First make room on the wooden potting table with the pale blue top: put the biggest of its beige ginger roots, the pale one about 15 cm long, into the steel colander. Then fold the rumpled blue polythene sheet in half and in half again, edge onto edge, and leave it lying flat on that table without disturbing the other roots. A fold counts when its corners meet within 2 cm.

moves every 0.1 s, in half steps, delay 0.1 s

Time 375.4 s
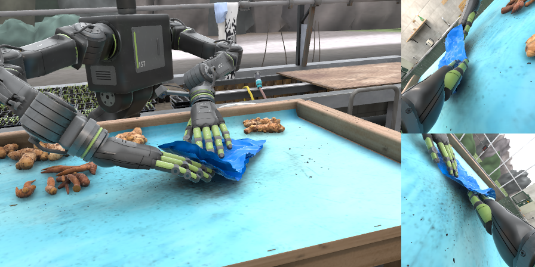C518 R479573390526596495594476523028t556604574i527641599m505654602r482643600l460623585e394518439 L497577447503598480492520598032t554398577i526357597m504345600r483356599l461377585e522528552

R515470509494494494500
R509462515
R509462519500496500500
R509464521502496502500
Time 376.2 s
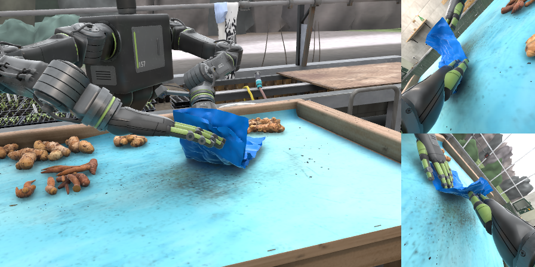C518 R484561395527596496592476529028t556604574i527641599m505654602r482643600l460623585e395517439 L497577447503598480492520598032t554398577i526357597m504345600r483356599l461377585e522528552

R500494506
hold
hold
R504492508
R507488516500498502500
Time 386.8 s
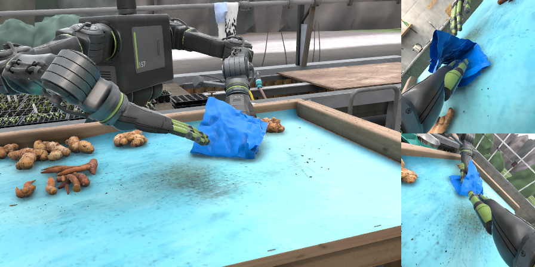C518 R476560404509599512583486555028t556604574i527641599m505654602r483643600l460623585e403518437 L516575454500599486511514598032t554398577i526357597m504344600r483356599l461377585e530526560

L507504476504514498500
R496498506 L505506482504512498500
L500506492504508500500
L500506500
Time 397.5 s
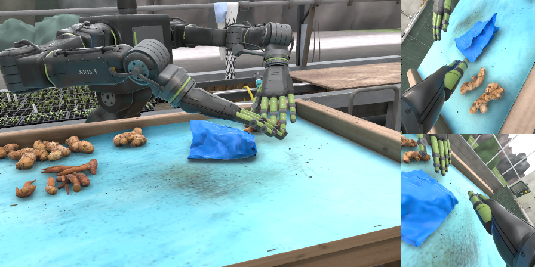C518 R511559407516598491598484508029t556604574i527641599m505654602r482643599l460623585e409517436 L541562470505599512522487597031t554398577i526358599m504346602r483357600l461377585e533514562

R453484485502478502500 L451478513503482488500e510470509
R443484483504476502500 L445482517503480486500e506474506
R443478481506474502500 L445478515503480486500e498466500
R443486483506474502500 L451492515503482490500
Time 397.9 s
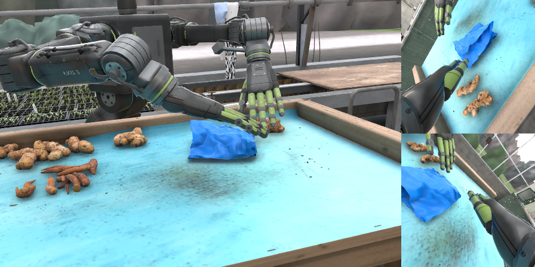C518 R501556404516599496597486521029t556604574i527641599m505654602r482643599l460623585e406516436 L532558472512598515509484598031t554398577i526358599m504346602r483357600l461377585e536508565

R447488487506472504500 L457502513502484492500
R450490491506472504500 L463508514502488494500
R456494499506472504500 L467514514502490494500
R466496502506478504500 L477520511502492496500
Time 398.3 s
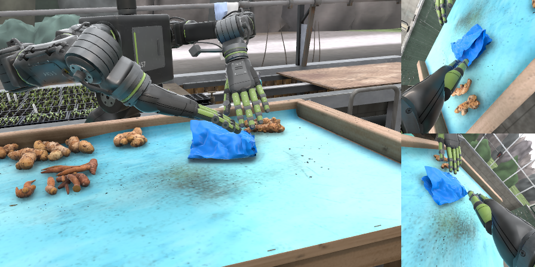C518 R490554400514599503590486540029t556604574i527641599m505654602r482643599l460623585e407516436 L523559475516597519496482598031t554398577i526358599m504346602r483357600l461377585e535504564

R478496503504484502500 L486520507e495520490
R488498503 L494522506e498528496
L498522504500500500500e498528496
L500520504
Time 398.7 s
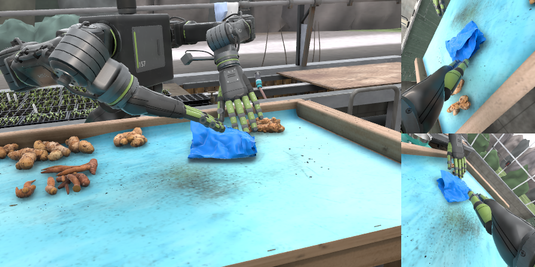C518 R485554400512599507585486551029t556604574i527641599m505654602r482643599l460623585e410516436 L520563476517596520492481598031t554398577i526358599m504346602r483357600l461377585e535507563

L500514502
L500512502
hold
hold
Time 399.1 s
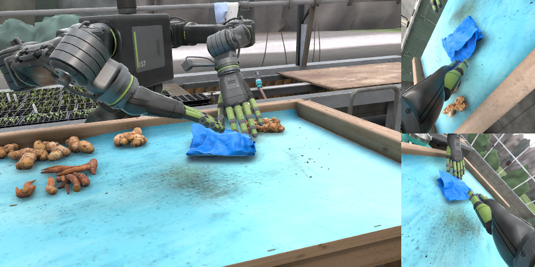C518 R484554400512599507585486551029t556604574i527641599m505654602r482643599l460623585e410516436 L520567476517596520492481598031t554398577i526358599m504345601r483357600l461377585e535510563

L500500504
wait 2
L504500498502504500500
L512502493502510500500
L517502487500514500500
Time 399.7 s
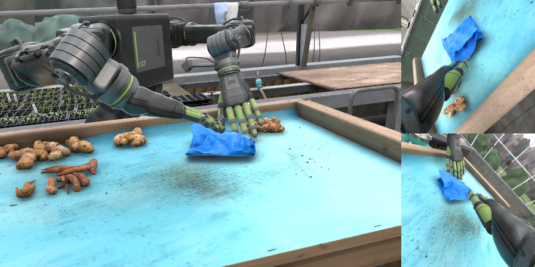C518 R484554400512599507585486551029t556604574i527641599m505654602r482643599l460623585e410516436 L520567476518597519493482598031t554398577i526358599m504345601r483357600l461377585e535511563

L521502483500516500500
L521502481500518502500
L521504483500518502500
L521504483500518500500
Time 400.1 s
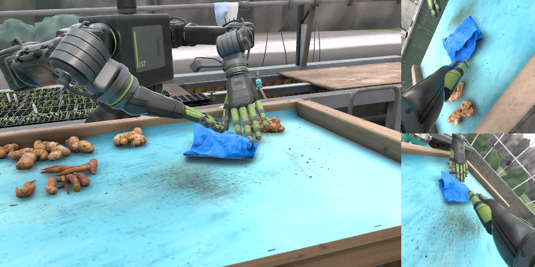C518 R484554400512599507585486551029t556604574i527641599m505654602r482643599l460623585e410516436 L524567471519597516505483598031t554398577i526358599m504345601r483357600l461377585e534513562

L521504483500518500500
L521504483500518500500
L521504483500516502500
L523504483502516500500
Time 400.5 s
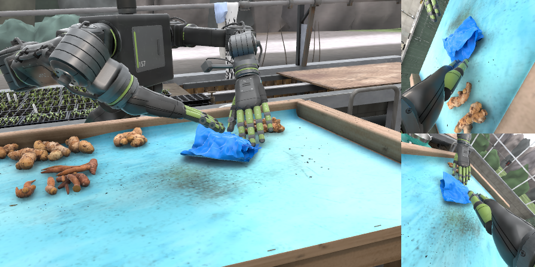C518 R484554400512599507585486551029t556604574i527641599m505654602r482643599l460623585e410516436 L529568467520597511518485597031t554398577i526358598m504345601r483357600l461377585e532515560

L523502483502518500500
L519502487502516500500
L515504491500512500500
L508504496
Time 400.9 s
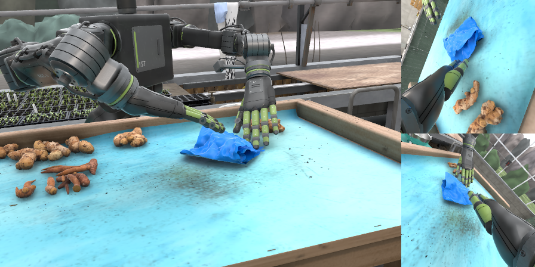C518 R484554400512599507585486551029t556604574i527641599m505654602r482643599l460623585e410516436 L533568462520598508530486594031t554398577i526358598m504345600r483357600l461377585e529517556

L504502500502502498500
hold
L500500504
hold
